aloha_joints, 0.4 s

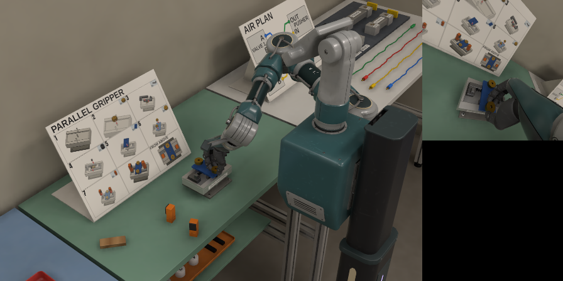R joints 97 27 -108 134 55 -97 127, 407 -21 75, 0 0 -100, 95 -32 0, 17, tips 14 30 124, 24 61 125, 6 62 125, -10 43 56, -22 42 51. Torso joints 624. Base. Camera -443 1046 1162, 51 -63 -59, -78 -63 0
[1.694, 0.467, -1.887, 2.334, 0.951, -1.700, 2.221, 0.17, 0.014, 0.030, 0.124, 0.024, 0.061, 0.125, 0.006, 0.062, 0.125, -0.010, 0.043, 0.056, -0.022, 0.042, 0.051, 0.624, 0.000, 0.000, 0.000]

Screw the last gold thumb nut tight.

[1.703, 0.483, -1.892, 2.345, 0.938, -1.674, 2.180, 0.23, 0.014, 0.028, 0.124, 0.024, 0.064, 0.125, 0.006, 0.065, 0.126, -0.010, 0.043, 0.056, -0.021, 0.042, 0.051, 0.624, 0.000, 0.000, 0.000]
